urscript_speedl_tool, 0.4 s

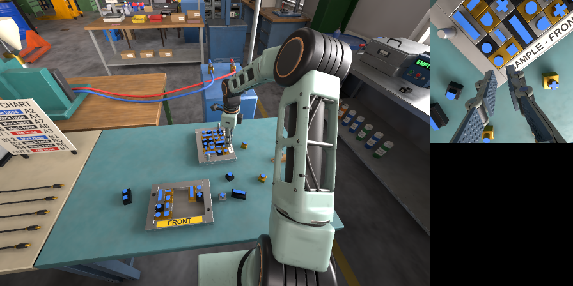R 66 590 578, 0 100 -2, 29 2 96, 18. Base. Camera 701, 0 72 69, 100 0 0

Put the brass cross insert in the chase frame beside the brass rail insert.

speedl(in_tool([-0.116, 0.188, 0.039, -0.01, 0.00, 0.26]), a=5)
rq_move(221)
set_base([0.000, 0.000, 0.000])
